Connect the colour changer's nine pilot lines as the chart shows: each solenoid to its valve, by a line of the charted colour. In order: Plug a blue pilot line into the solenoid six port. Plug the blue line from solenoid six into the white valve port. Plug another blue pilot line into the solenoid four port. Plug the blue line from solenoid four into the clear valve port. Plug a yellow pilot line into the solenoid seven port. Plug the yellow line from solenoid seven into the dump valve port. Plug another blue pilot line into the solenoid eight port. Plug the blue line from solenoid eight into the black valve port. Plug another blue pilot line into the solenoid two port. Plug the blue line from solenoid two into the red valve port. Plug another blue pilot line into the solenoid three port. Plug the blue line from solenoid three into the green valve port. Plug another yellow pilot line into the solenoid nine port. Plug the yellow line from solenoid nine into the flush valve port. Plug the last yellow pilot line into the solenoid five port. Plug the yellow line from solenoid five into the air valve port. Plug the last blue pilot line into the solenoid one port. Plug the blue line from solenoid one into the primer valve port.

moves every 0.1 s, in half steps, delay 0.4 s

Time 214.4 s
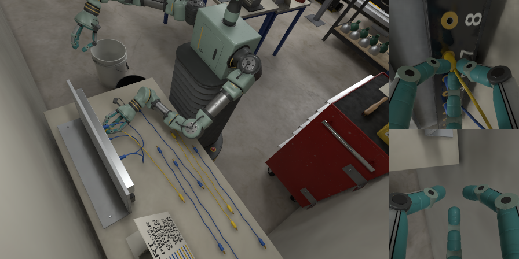C556 R407682459467577446407463504026t500479647i518511647m482511646e445666553 L445736389434535433485581557007t500512647i511493646m491495646e542713389

L513492508t500504499i502499500m496497500e500498498
L527486523t500508499i507497500m491495500
L548480544t500508500i507496501m490494501e522534517
L564476559502504500500i506497501e533550526
L572474564505514493500e542546513
L572476562507524489500e545526488
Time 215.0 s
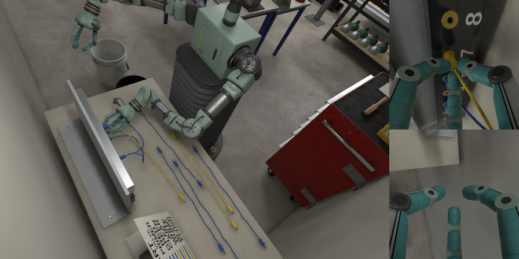C556 R407682459467577446407463504026t500479647i518511647m482511646e445666553 L445735389434534433485581557008t500513647i511493646m491495646e542713389

L569478556508532485500e543508471
L565480552508538483500e539494461
L563482553507540479500e535488459
L563482553507540479500e532486462
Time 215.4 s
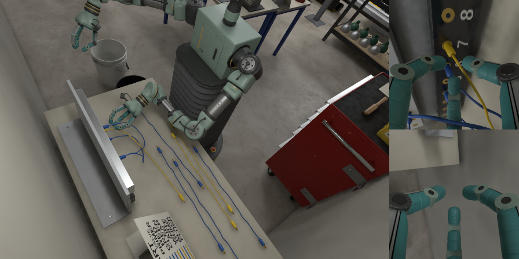C556 R408682459467577446407463504026t500479647i518511647m482511646e445666553 L454732397433536435487581558026t500521647i518490647m482490647e547719391

L559482551507538479500e524484467
L552482548506534481500e517484472
L546484545504526485500e508492485
L539486539503518490500e504500498
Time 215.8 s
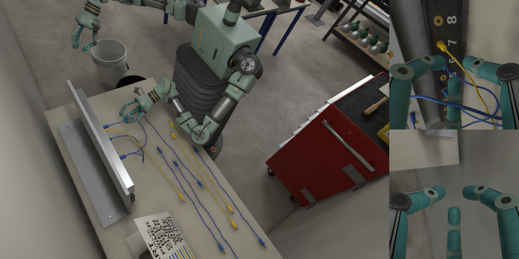C556 R408682459467577446407463504026t500479647i518511647m482511646e445666553 L464730407426545450506578562026t500521647i518490647m482489647e554720386

L528490529e500504504
hold
hold
Lm501501499
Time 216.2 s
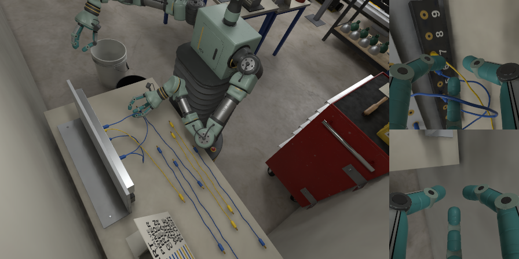C556 R408682459467577446407463504026t500479647i518511647m482511646e445666553 L472728415423554466526575561027t500521647i518490647m481489647e557718382

hold
hold
L502494498501500496500t500508500i507496500m493497500
L502490498505500489500t500516500i514492500m484492500
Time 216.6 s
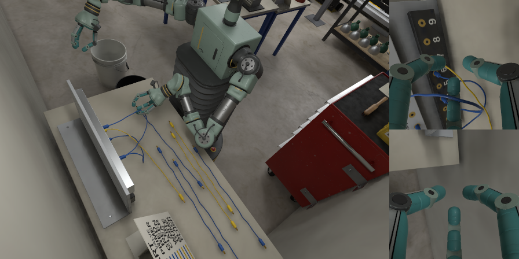C556 R407682459467577446407463504026t500479647i518511647m482511646e445666553 L475727419423556470530573561027t500521647i518490647m481489647e557719382

L502484500508500481500t500515500i514492500m481490499
L502480502511500472500m487493499
L504476503514500464500m496497500
L505474505515500460500m501500501e440458505
L507472507517500458500m503501501e436428484
L509472507517500458500e435396464
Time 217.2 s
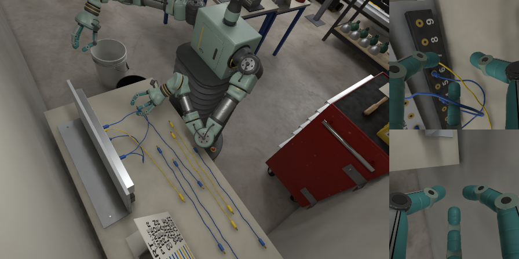C556 R408682459467577446407463504026t500479647i518511647m482511646e445666553 L475726418426561471534571562052t500534647i528484647m470483647e556718383

L511466509515500460500e442376453
L517460508512500466500e454372451
L522454511509500477500e465376458
L524454511e476394469
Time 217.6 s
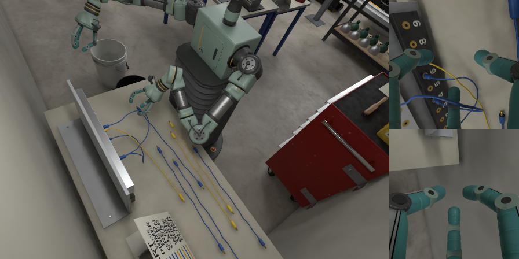C556 R407682459467577446407463504026t500479647i518511647m482511646e445666553 L476724419440576477547558567061t500537647i533481647m466480647e548713384

L519464510e487426477
Le495462489
hold
hold
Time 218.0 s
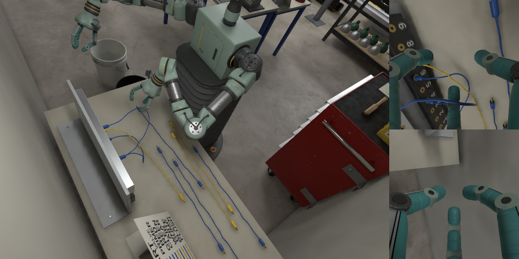C556 R407682459467577446407463504026t500479647i518511647m482511646e445666553 L478719421455588482556543571060t500537647i533481647m467481647e539693377

Lm500502500
Lm500502499
L500496498500500498500t500508499i506496499m493499499
L493496495501500494500t500516500i514492500m484493499
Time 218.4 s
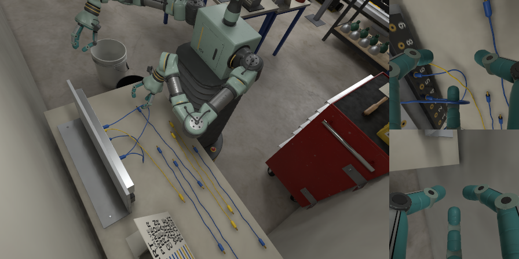C556 R408682459467577446407463504026t500479647i518511647m482511646e445666553 L480714422457589483557541571060t500537647i533481647m467480647e537683374

L487494490504500487500t500523500i520488500m474488499
L480490486507500479500t500524500i524486500m468483497
L478484483512500470500t500517499m483489499
L475476481514500464500t500511499m494495500
L478466483516500464500t500505500m503500501e471452514
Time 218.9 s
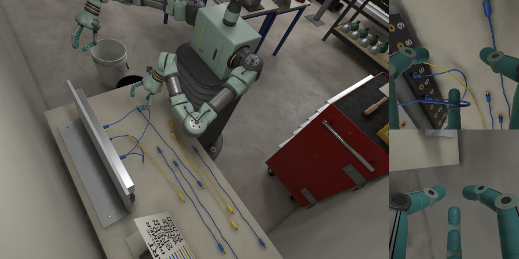C556 R408682459467577446407463504026t500479647i518511647m482511646e445666553 L479714422459590484558539571079t500548647i541477647m458477646e537683374

L482454486514500466500t500503500e470444516
L487448492511500474500t500501500
L493446493
L499450494503500494500
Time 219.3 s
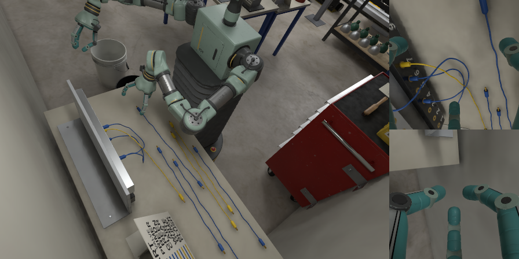C556 R407682459467577446407463504026t500479647i518511647m482511646e445666553 L476713419474596489563525573125t500569646i561465647m437464646e535678374

L504458498
L504468498
hold
hold
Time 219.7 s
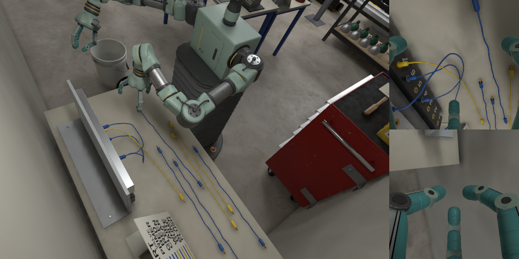C556 R407682459467577446407463504026t500479647i518511647m482511646e445666553 L473705418488599495566512574126t500571646i561465647m438464646e531669376

hold
hold
L511486489502498500500t500492500i493504500m508505500
L519472473502496498500t500488500i490506500m511507500
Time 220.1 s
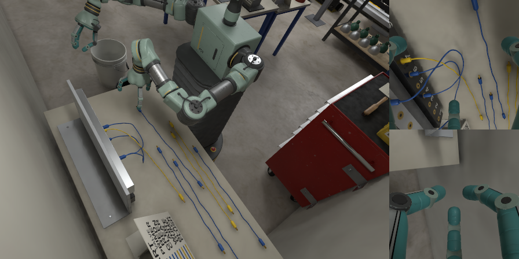C556 R408682459467577446407463504026t500479647i518511647m482511646e445666553 L474701417488599495566511574126t500571646i561465647m439464646e531663376

L530452450507492495500i490506500m511506500
L540438431512486497500t500493500i490506500m511506500
L548428415514480502500t500496500i490506500m511506500
L553422409514476512500t500496500i490506500m511506500e587468437
L554428415509476525500t500494500i490506500m511506500e593488438
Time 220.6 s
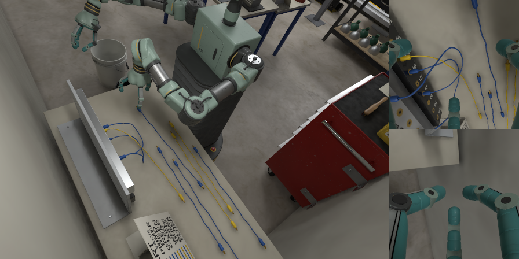C556 R407682459467577446407463504026t500479647i518511647m482511646e445666553 L475699415489599496565510575108t500562647i554469647m446469646e532662375

L549438425504476536500t500492500i490506500m510506500e590514444
L541448439499480542500t500491500i490506500m510506500e587528451
L536454447498482547500t500491500i489506500m510506500
L533460454496486547500t500488500i489506500m510506500
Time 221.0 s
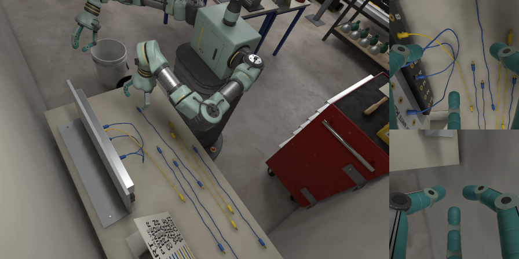C556 R408682459467577446407463504026t500479647i518511647m482511646e445666553 L481688403487599502557506582087t500556646i543475647m458476646e542655366

L531462458496488547500t500488500i489506500m510506500
L529462460496490545500t500488500i489506500m510506500
L529462460497490543500t500488500i495503500m504502500
L527464460498492532500t500488500i495503500m504502500e557540485
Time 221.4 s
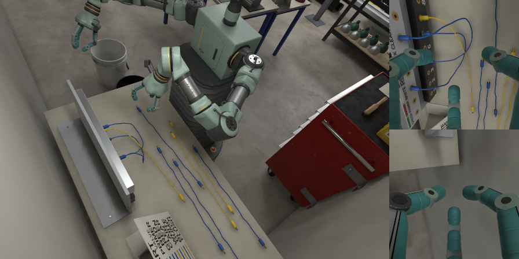C556 R408682459467577446407463504026t500479647i518511647m482511646e445666553 L487680392464593500545517588062t500546647i532482647m470483646e556657358

L526466463497494525500t500489500i497502500m503502500e543528491
L519474473t500496498i490506496m509505497e524520495
Lt500498500i498501500m502501500e510508499
Lt500495498i493504497m506503497
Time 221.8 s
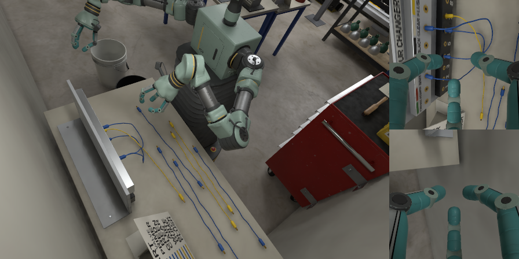C556 R408682459467577446407463504026t500479647i518511647m482511646e445666553 L491674386443582495534529590037t500530647i521487647m479488646e569663353

L502496500500500500500t500488496i488507494m511507494
Lt500501500i501500500m499500500
Lt500498500i497502499m503502500
Lt500505503i510495504m491495504 B500503500
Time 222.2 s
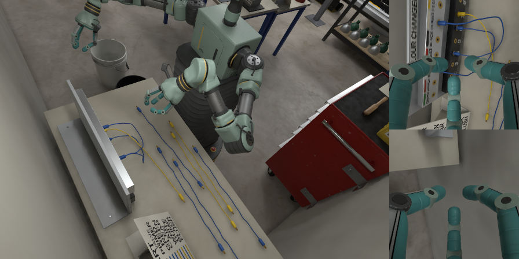C556 R408682459467577446407463504026t500479647i518511647m482511646e445666553 L493670381437577493530532590024t500523646i516491645m484491645e575667352

Lm494496503 B500511500
B500523499
B500536498
Li501499501 B500547498
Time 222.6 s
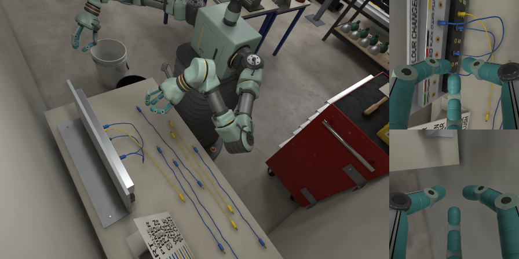C556 R408682459467577446407463504026t500479647i518511647m482511646e445666553 L493670381437577493530532590015t500519645i511494644m488493644e575666352

L511500491 B500556498
B501563498
B501566498
B500567498
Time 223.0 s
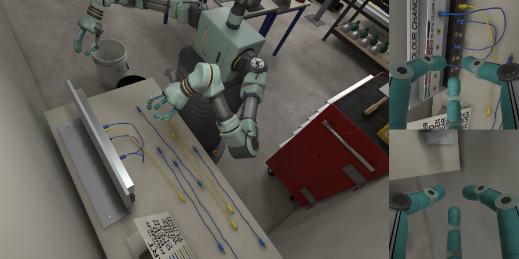C556 R413682452467577445407463505026t500479647i518511647m482511646e450665546 L498670374437577493530532590025t500521646i518490646m482490646e580667345

B500566498
B500562497
B500555498
B500546498
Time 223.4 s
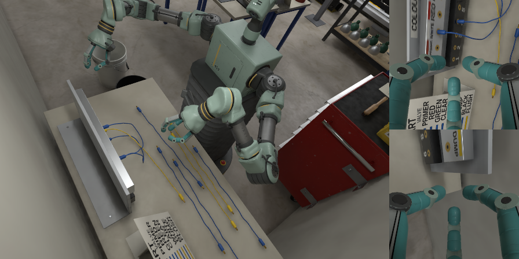C556 R428682430466577446407463505026t500479647i518511647m482511646e464666526 L513670352437577494530532590026t500521646i518490647m482489647e593667324

B501536499
B501524499
B500511500
hold
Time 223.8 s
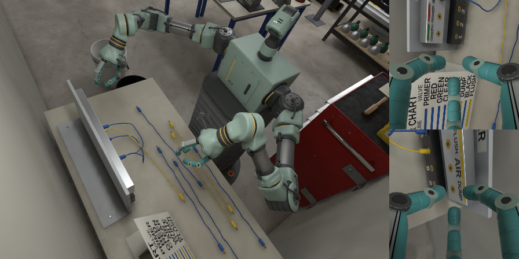C556 R442682411466577446407463506026t500479647i518511647m482511646e479666507 L526670332437577495531532590026t500521646i518490647m482489647e606666303

hold
hold
hold
hold
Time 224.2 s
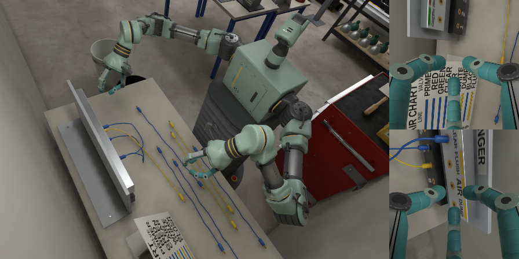C556 R446682404466577447407463506026t500479647i518511647m482511646e485666498 L530670324437577495531532590026t500521646i518490647m482489647e611666294

hold
hold
hold
hold
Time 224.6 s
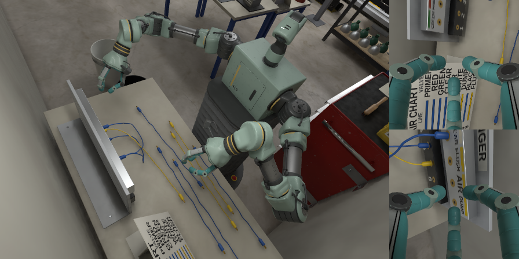C556 R446682405466577446407463506026t500479647i518511647m482511646e485666498 L530670326437577494531532589026t500521646i518490647m482489647e611666294

hold
hold
hold
R519500488
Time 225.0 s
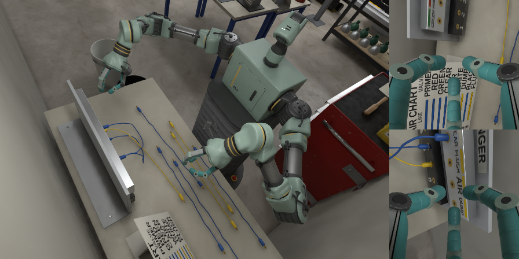C556 R446682405466577446407463506026t500479647i518511647m482511646e485666498 L530670326437577494531532589026t500521646i518490647m482489647e611666294

R535504473
R561508452502496500500
R579512436504490498500
R595514422507482495500
R604516413511474493500
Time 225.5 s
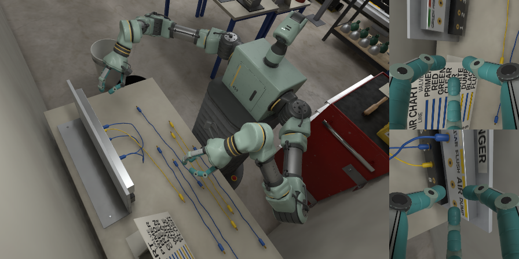C556 R447682404466577446407463506026t500479647i518511647m482511646e485666498 L530670326437577494531532589026t500521646i518490647m482489647e611666294

R609518408513466492500
R611520408515460492500
R611522406513456492500
R611520406511456493500e499508393
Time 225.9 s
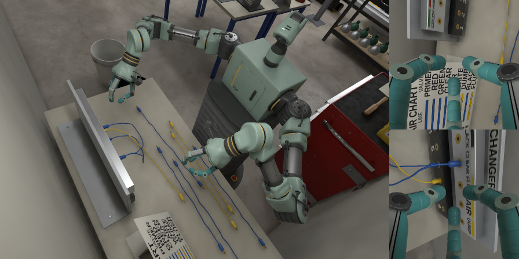C556 R459685394470579446407464500026t500479647i518511647m482511646e483665492 L530670326437577494531532589026t500521646i518490647m482489647e611666294

R611524404507454495500e505522393
R611530406504454498500e511530392
R613534407500454498500e516538399
R614536409496456497500e521548407
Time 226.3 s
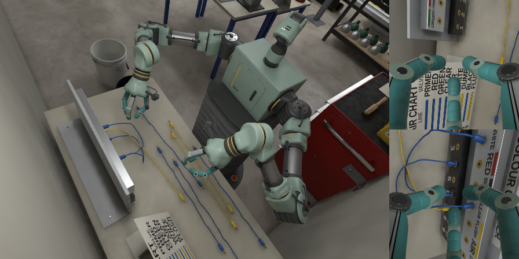C556 R476688379485584448408469477026t500479647i518511647m482511646e481664477 L530670325437577494531532589026t500521646i518490647m482489647e611666294

R612540412490456497500e527560410
R610544412485456496500e534574415
R604554413481456494500
R597564417477456491500
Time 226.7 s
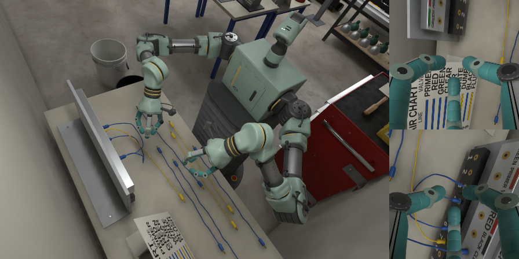C556 R494693363499585448416471454026t500479647i518511647m482511646e482667461 L530670325437577494531532589026t500521646i518490647m482489647e611666294

R584580429474458489500
R569594441472458487500
R553610453472462485500
R538624463474464485500e571628491
